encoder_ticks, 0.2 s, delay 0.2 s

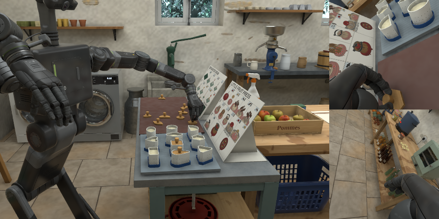R joints 138 85 -107 123 -93 84 -141, 370 -360 363, 0 0 -100, 100 0 0, 96, tips 15 -12 123, 21 106 124, 4 106 125, -13 107 122, -28 104 102. L joints 47 80 -70 58 138 -58 -87, 382 596 42, 0 0 -100, -74 68 0, 9, tips 15 -33 124, 24 -58 125, 6 -57 125, -10 -40 61, -21 -40 55. Torso joints 381. Base. Camera 902 -796 587, -43 85 -32, 89 45 0
3617,3010,825,3450,992,3003,440,96,15,-12,123,21,106,124,4,106,125,-13,107,122,-28,104,102,2579,2958,1246,2706,3616,1391,1055,9,15,-33,124,24,-58,125,6,-57,125,-10,-40,61,-21,-40,55,381,0,0,2048

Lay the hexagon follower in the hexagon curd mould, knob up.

3617,3010,825,3450,992,3003,440,96,15,-12,123,21,106,124,4,106,125,-13,107,122,-28,104,102,2605,2988,1261,2743,3584,1369,1099,0,16,-45,120,23,-51,123,6,-51,123,-10,-41,57,-21,-41,52,381,0,0,2048
